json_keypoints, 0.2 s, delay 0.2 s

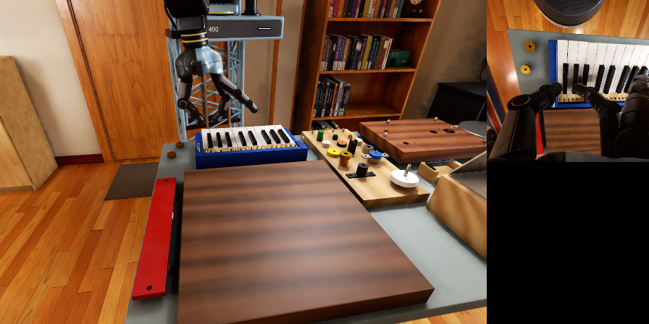R 490 -192 89, 1 10 -99, 26 96 10, 20, tips 0 -23 176, 30 119 162, 0 20 178, -30 124 157. Camera 1136 -387 337, -78 37 -51, 42 91 1
{"arm": {"points": [488.0, -203.8, 208.1, 484.7, -210.8, 86.7, 494.9, -172.7, 90.7], "thumb": [0.0, -22.6, 176.4], "index": [30.3, 119.5, 161.5], "middle": [0.0, 20.4, 178.2], "ring": [-30.3, 124.1, 157.0]}}

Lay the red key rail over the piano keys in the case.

{"arm": {"points": [488.0, -203.8, 208.1, 467.6, -274.5, 80.0, 512.0, -108.9, 97.4], "thumb": [0.0, -90.6, 176.9], "index": [30.3, 95.2, 176.9], "middle": [0.0, 87.5, 179.6], "ring": [-30.3, 91.4, 177.9]}}
